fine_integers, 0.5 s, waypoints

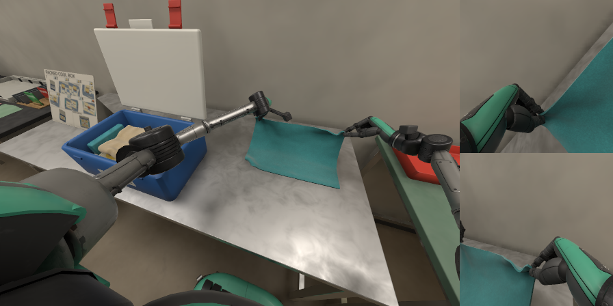R 730 -227 950, 26 69 -68, 91 7 41, 0, tips 15 39 125, 17 52 126, 7 45 63, -10 43 56, -22 42 51. L 749 121 949, 36 22 -91, -93 13 -34, 0, tips 17 -36 126, 22 -50 125, 4 -49 125, -12 -47 122, -28 -49 109. Base. Head 20 40. Camera 119 29 1333, 66 26 -70, 34 -94 -3
73033,-22734,95043,-16555,-21010,-11146,0,1456,3900,12524,1654,5154,12565,657,4481,6308,-999,4297,5573,-2193,4170,5083,74929,12068,94912,-18311,19969,-1091,0,1744,-3608,12586,2246,-4972,12540,359,-4869,12548,-1242,-4659,12202,-2796,-4944,10936,0,0,0,3508,6967

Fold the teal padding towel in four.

74106,-22726,95075,-16770,-21019,-11450,0,1785,6571,11427,2150,2778,11469,659,4461,6319,-1014,4323,5562,-2156,4170,5076,77217,11846,94954,-18116,19643,-1849,0,1741,-6434,11464,1956,-3671,12017,460,-4257,12202,-1241,-4740,12201,-2785,-5019,10935,-3,-20,2,3510,6967
